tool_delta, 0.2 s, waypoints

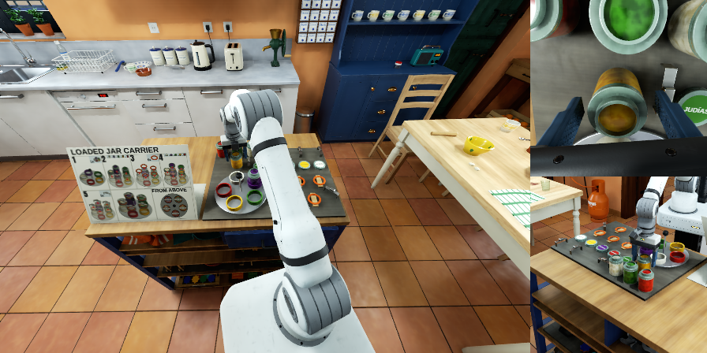R -140 617 701, 0 100 0, 97 0 24, 76. Camera 686, 0 73 68, 100 0 0

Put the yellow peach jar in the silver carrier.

R499500500500500500471
